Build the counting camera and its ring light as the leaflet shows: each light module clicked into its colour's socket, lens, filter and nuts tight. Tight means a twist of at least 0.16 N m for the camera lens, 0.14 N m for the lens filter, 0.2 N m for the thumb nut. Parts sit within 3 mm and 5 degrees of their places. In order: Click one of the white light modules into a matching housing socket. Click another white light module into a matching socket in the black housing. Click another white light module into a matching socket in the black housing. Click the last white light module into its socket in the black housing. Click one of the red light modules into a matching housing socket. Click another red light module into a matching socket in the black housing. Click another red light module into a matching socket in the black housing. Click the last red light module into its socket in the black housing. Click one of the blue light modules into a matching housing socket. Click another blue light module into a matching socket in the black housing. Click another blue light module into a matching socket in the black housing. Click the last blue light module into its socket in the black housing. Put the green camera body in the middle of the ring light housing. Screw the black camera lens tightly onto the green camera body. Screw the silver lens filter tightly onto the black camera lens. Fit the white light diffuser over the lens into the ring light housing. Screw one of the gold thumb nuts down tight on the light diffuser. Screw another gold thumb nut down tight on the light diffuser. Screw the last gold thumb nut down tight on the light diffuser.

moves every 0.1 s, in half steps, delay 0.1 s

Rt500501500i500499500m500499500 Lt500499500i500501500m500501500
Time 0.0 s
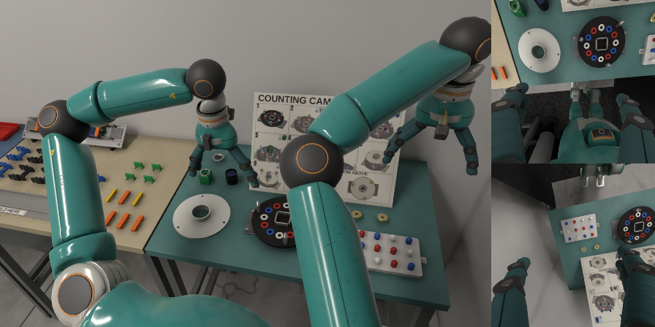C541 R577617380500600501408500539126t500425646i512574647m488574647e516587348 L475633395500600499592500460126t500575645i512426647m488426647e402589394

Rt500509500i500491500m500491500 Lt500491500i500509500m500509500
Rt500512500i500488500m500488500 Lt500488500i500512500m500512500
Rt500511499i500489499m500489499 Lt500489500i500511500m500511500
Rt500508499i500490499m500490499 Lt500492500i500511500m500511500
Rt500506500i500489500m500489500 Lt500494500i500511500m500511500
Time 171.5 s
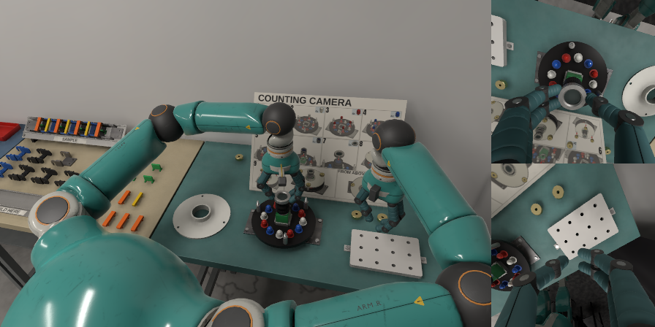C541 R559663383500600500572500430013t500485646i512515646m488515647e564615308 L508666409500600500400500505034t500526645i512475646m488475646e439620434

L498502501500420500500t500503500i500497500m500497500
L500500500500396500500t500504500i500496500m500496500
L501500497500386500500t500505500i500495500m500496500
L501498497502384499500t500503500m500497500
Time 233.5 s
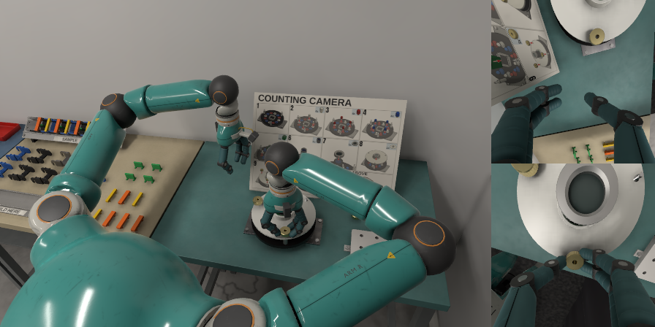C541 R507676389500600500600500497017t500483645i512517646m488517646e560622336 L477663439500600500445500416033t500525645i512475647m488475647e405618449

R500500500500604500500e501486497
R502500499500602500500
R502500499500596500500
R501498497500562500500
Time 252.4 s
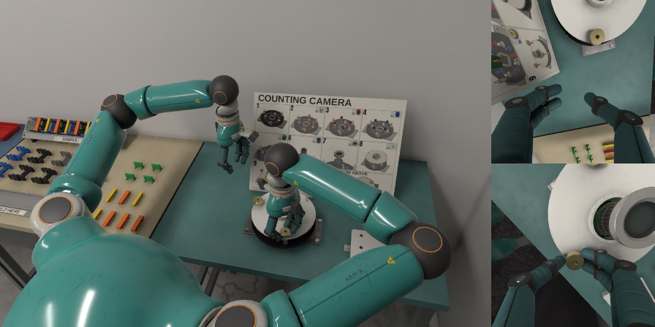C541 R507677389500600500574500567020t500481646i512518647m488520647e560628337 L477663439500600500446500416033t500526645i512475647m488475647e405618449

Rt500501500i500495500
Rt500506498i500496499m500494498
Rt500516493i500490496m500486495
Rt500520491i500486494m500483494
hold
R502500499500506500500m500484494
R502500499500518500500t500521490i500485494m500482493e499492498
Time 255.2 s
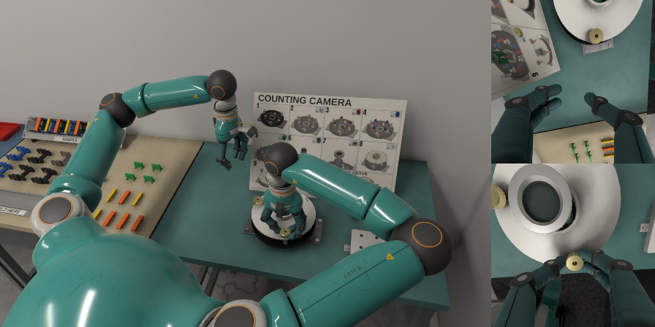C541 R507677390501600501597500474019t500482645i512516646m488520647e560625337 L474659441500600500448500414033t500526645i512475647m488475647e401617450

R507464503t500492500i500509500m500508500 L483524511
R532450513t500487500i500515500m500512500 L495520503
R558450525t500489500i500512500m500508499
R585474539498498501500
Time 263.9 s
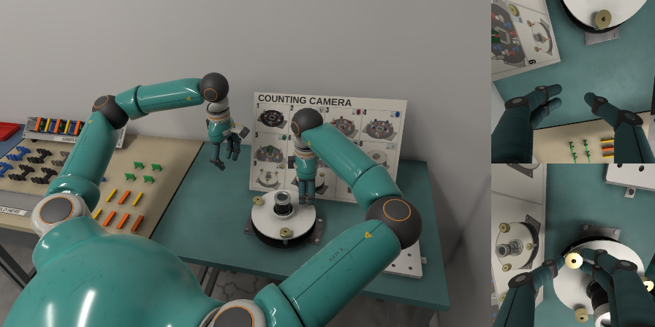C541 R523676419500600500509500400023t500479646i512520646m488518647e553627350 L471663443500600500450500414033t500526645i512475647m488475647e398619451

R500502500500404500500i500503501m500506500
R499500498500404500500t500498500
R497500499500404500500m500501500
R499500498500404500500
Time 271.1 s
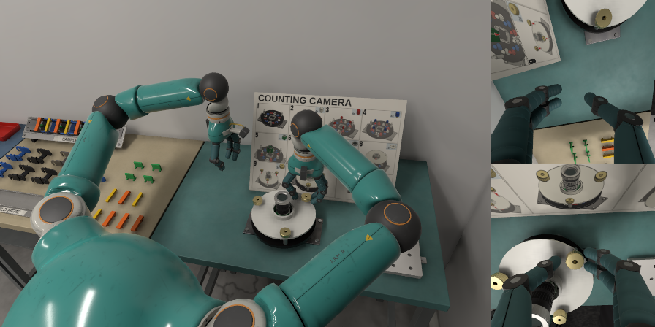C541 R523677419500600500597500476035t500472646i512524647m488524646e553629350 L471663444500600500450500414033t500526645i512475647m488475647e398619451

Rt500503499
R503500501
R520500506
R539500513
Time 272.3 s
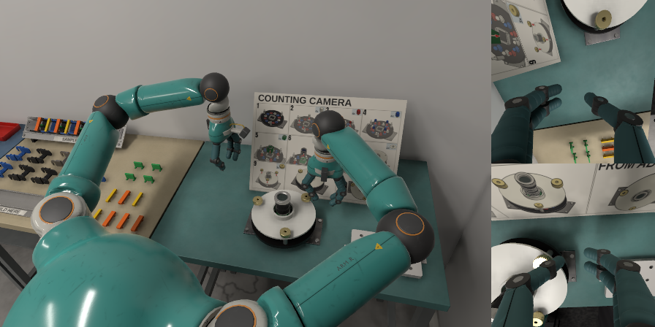C541 R534676414500600500597500475028t500479645i512524647m488524646e557629343 L471662443500600500450500414033t500526645i512475647m488475647e399619450

R464502492t500496501
R462502503t500493502
R466500517t500491502
R473500529t500489503
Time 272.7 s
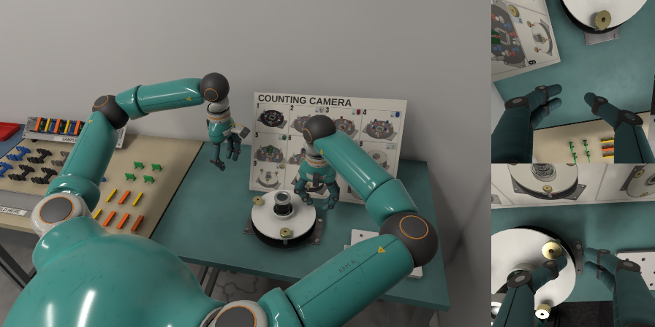C541 R528677412500600500597500476026t500481644i512524647m488524646e557629345 L471662443500600500450500414033t500526645i512475647m488475647e399619450

R492500536t500491502
R511502536
R524500527t500499500
R533500515t500502500
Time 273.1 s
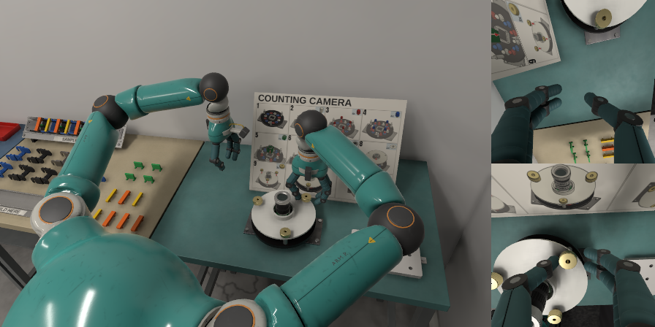C541 R527677419500600500597500476037t500470647i512524647m488524646e553629350 L471663444500600500450500414033t500526645i512475647m488475647e398619451

R537500503t500505499
R540502492t500507499
R533502477t500510498
R520502464t500512498
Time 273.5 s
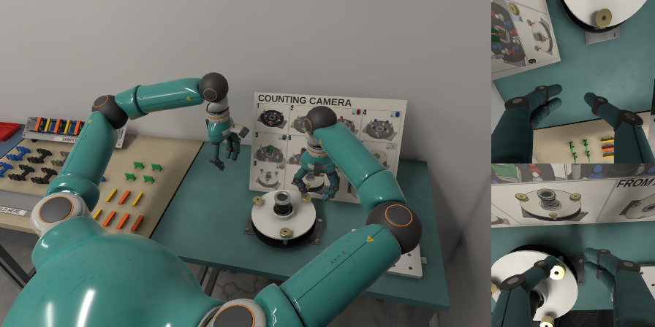C541 R534677421500600501597500475039t500468647i512524647m488524646e555629348 L471663444500600500450500414033t500526645i512475647m488475647e398619451

R498500459t500510498
R481498462t500505499e513492475
R469500477
R465502489t500498500
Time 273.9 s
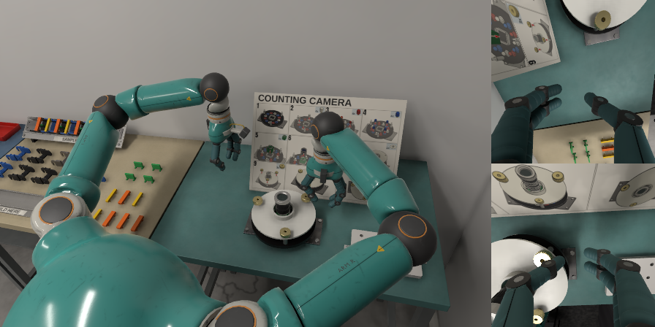C541 R533677413500600500597500475027t500480644i512524647m488524646e558628343 L471663443500600500450500414033t500526645i512475647m488475647e399619451

R463500502t500495501
R462500512t500492502
R465500515t500490503
R471500514t500490502
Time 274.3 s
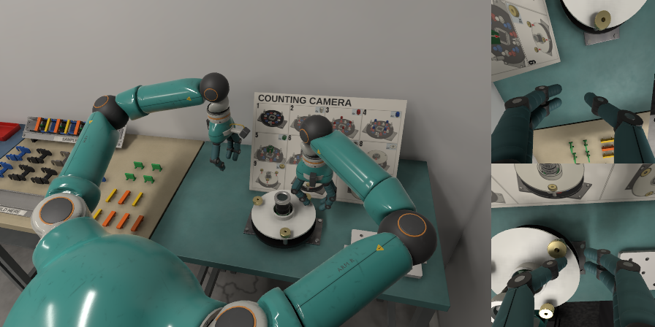C541 R526677413500600500597500476028t500479644i512524647m488524646e556628346 L471662443500600500450500414033t500526645i512475647m488475647e399619451

R485500521t500496501
R497500530t500501500
R503500524t500502500
hold
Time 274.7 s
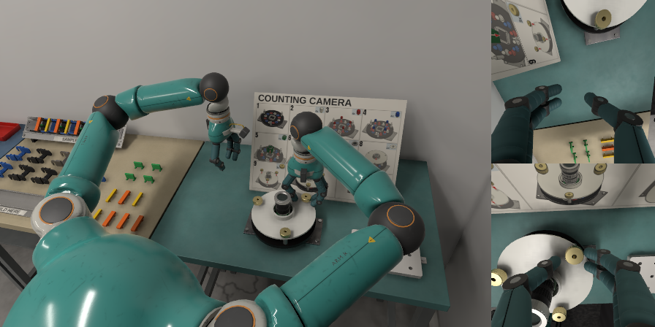C541 R523677418500600500597500476033t500474646i512524647m488524646e553629350 L471663443500600500450500414033t500526645i512475647m488475647e398619451

hold
hold
R519500507
R536500513
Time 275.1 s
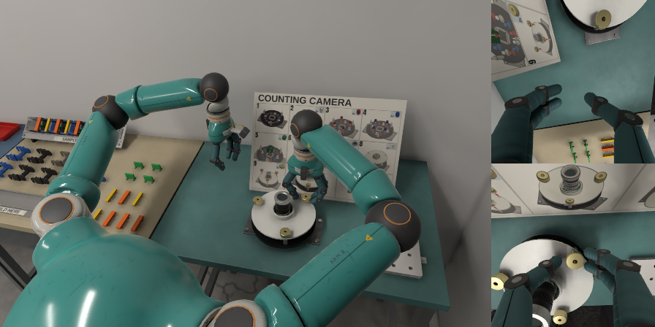C541 R523677418500600500597500476032t500475646i512524647m488524646e553629350 L471663443500600500450500414033t500526645i512475647m488475647e399619451

R540500511
R538500504
R537502496t500505499
R534502486t500508498
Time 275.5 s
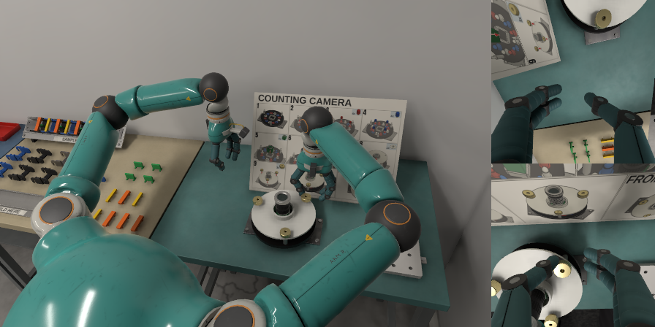C541 R531676421499600500597501476038t500468647i512524647m488524646e554629350 L471663444500600500450500414033t500526645i512475647m488475647e398619451

R526502474t500510498
R515502467t500510498
R499502461t500509498
R488502454t500510498
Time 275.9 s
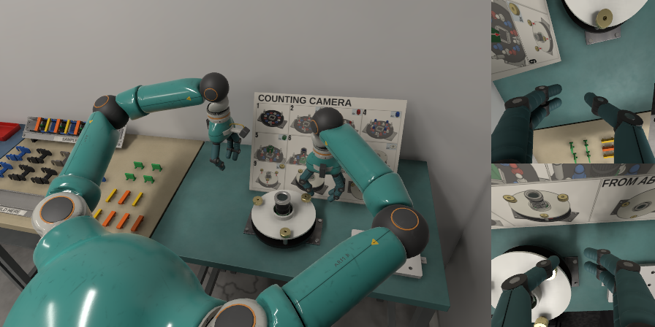C541 R535677420500600502596501473036t500471646i512524647m488524646e556629346 L471663444500600500450500414033t500526645i512475647m488475647e398619451

R475502452t500510497
R464502450
R465498470
R473502484t500495502
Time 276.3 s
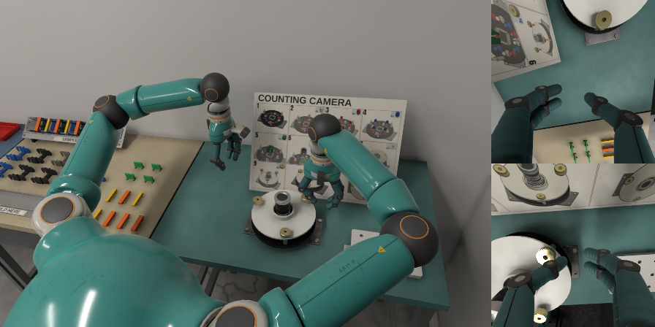C541 R530676411500600501597500474025t500482643i512524647m488524646e558629342 L471662443500600500450500414033t500526645i512475647m488475647e399619450

R475502497t500494502
R469500507t500494502
R471498518
R479500527
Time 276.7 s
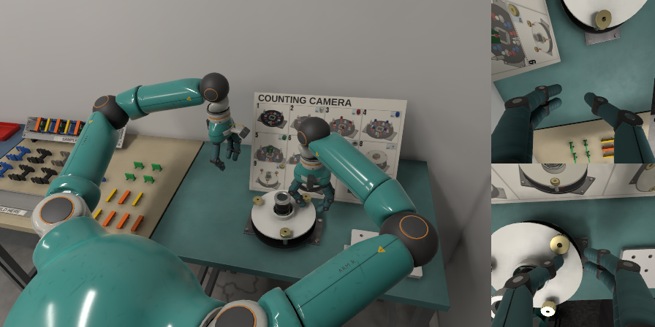C541 R524677411500600500597500476031t500476645i512524647m488524646e556629345 L471663443500600500450500414033t500526645i512475647m488475647e399619451

R492500533
R501500532
R504500521
hold
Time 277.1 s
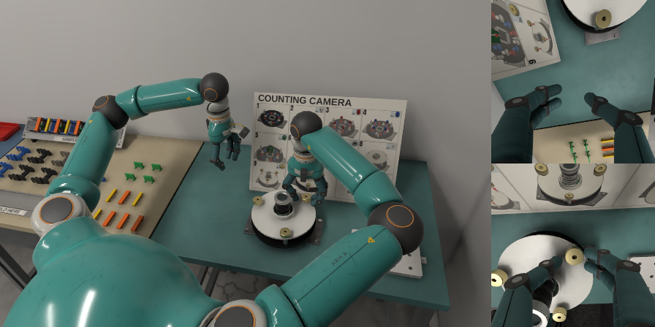C541 R523677418500600500597500476032t500475646i512524647m488524646e553629350 L471663443500600500450500414033t500526645i512475647m488475647e399619451

hold
hold
Rt500505500i500494500m500495500
R500500500500502500500
Rt500506500i500494500m500495500
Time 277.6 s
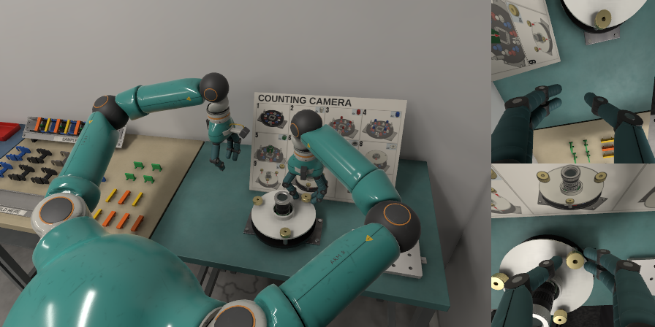C541 R523677418500600500597500476027t500477646i512521647m488522647e553629350 L471663443500600500450500414033t500526645i512475647m488475647e399619451

R502500499500504500500t500505500i500494500m500495500
R500500500500520500500t500505500i500499500m500495500
R500500500500540500500t500501500i500500499m500495500e498490501
R500500500500566500500t500505498i500495498m500497499
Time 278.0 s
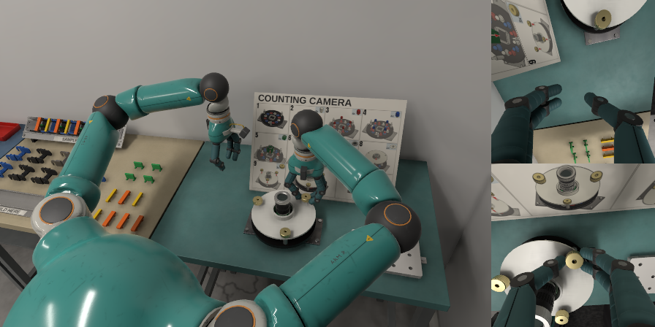C541 R523677418500600500594500465020t500482646i512519647m488518647e553628350 L471663443500600500450500414033t500526645i512475647m488475647e398619451

R501500502500586500500t500510496i500490497m500493497
R501500502500596500500
R500500500500598500500t500510496
R500500500502600499500t500511496m500492497
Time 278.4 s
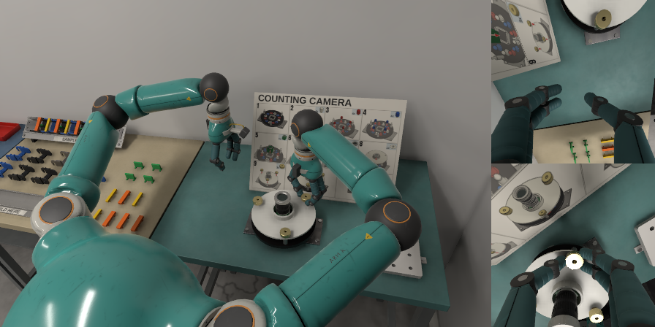C541 R523677419500600500555500417018t500482646i512517647m488518647e553627350 L471663443500600500450500414033t500526645i512475647m488475647e398619451

R499500498500600500500t500512495i500491497m500492497
R496500498500598500500t500513495m500489497
R499500498500592500500i500491497e501492497
R499500498500560500500t500514494m500491497
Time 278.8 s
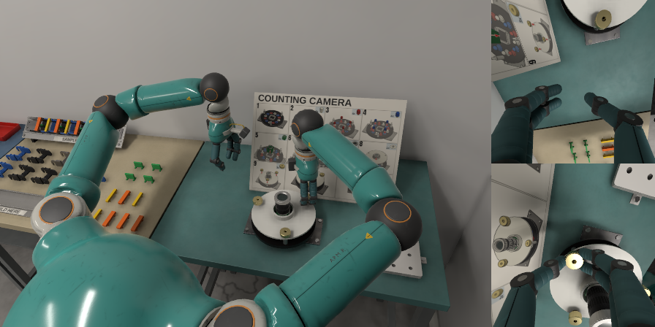C541 R524677419501600500487500401017t500482646i512516646m488517646e553626350 L471663443500600500450500414033t500526645i512475647m488475647e399619451

Rm500490496
hold
hold
R500500500500500500500
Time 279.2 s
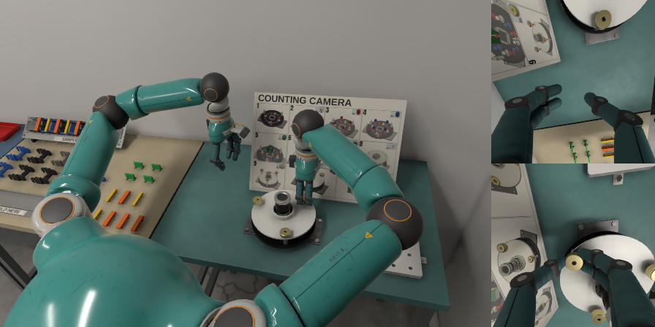C541 R524677419501600500469500405017t500482645i512515646m488518646e553626350 L471663443500600500450500414033t500526645i512475647m488475647e399619451

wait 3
R500500500
hold
hold
Rt500514495i500493498m500489496
Rt500513495i500494498
R497500499500500500500t500506498i500497499m500495499
R496500500t500499500i500500499m500501500
R494500501501486502500t500498500i500501500m500502500
R496500500501466502500t500498500i500502500m500503500
